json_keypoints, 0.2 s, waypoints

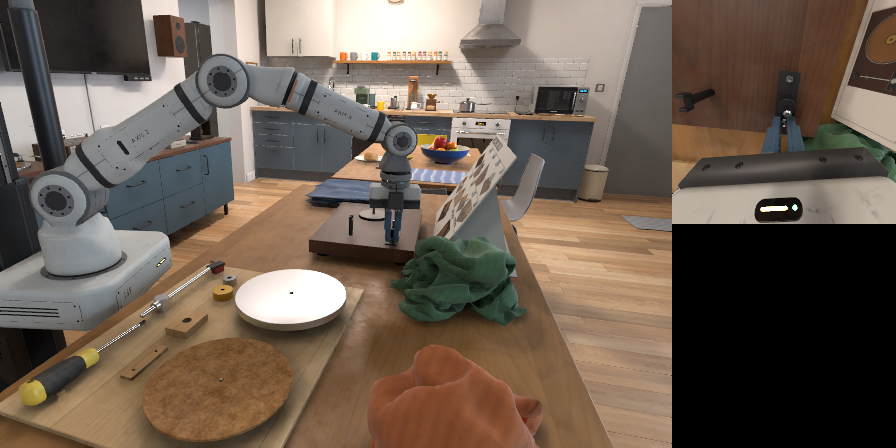R 740 99 66, 0 0 -100, 100 0 0, 8. Base. Camera 649 -790 401, -4 94 -33, 100 5 2
{"arm": {"points": [740.6, 98.9, 185.8, 726.5, 98.9, 65.8, 754.3, 98.8, 65.8]}, "base": [0.0, 0.0, 0.000]}

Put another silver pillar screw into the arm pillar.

{"arm": {"points": [740.3, 99.2, 184.4, 730.0, 99.3, 64.4, 750.3, 99.2, 64.4]}}
